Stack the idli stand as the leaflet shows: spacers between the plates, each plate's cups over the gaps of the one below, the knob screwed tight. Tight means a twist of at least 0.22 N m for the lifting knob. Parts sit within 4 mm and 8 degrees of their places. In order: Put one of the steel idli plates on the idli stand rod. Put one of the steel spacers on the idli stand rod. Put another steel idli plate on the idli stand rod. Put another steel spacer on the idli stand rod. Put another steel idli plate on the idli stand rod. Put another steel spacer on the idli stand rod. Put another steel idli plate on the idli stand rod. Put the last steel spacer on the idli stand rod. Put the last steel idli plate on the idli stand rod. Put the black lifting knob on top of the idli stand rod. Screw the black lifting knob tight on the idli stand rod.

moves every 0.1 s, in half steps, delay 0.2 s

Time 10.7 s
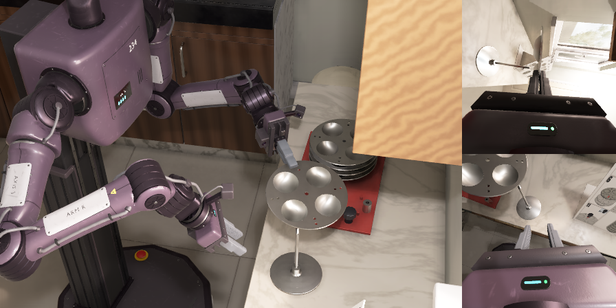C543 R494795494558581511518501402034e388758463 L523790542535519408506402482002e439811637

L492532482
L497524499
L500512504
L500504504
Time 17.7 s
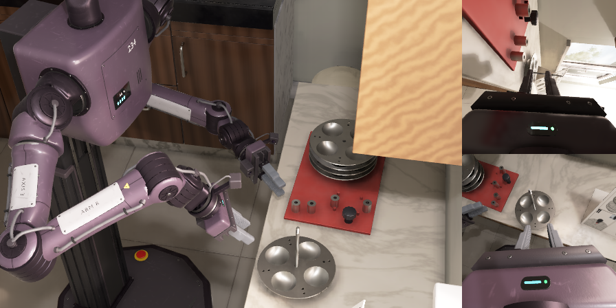C543 R500796505559580513520501402034e395759463 L519827566559514420506401487017e411805647

R545510596e585520527 L521494617493466494500
R543514597501496497500 L525498620493470494500
R543522597500496496500 L526502617493472494500
R544530594500496496500 L525506615495472493500
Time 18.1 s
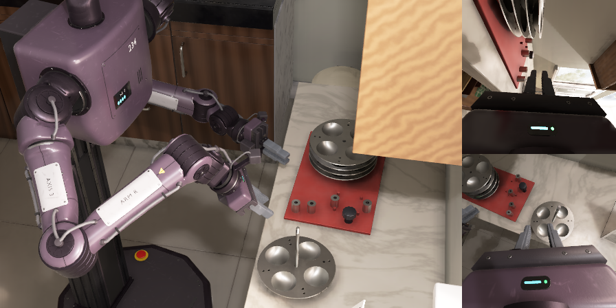C543 R510799526560578515523501403034e413763467 L524825592578507437504400494011e399799647

R543540591501496497500 L525506606496474495500
R537548588501496497500 L527504589496478495500e506508489
R537554582 L529500548497486497500
R535560572501498497500 L528500510
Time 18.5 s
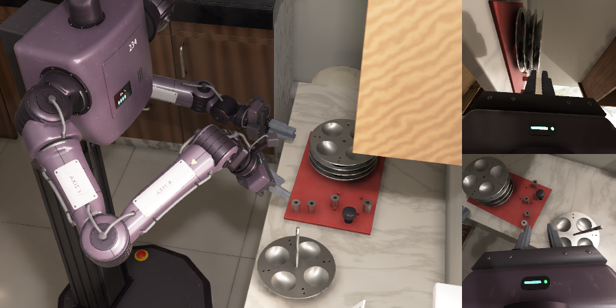C543 R521807546561577517527501404034e429770478 L530826616589502454501400498011e397797649

R529568557 L518500497500498500500
R519572540
R509560520
R502542504
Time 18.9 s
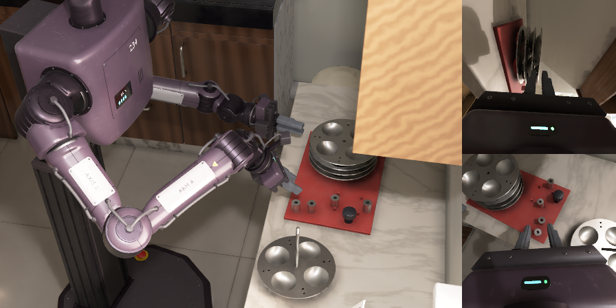C543 R528821561561577518528501404034e436777488 L535826619591500458500400500011e400800647

R499522498
hold
hold
R497498499
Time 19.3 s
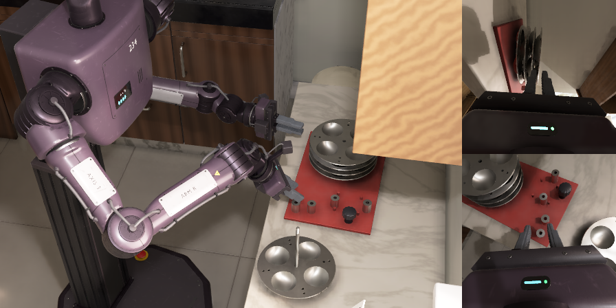C543 R529829563562576518528501404034e436779490 L535826619591500458500400500011e400800647

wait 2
L497498497
hold
L497500497
hold
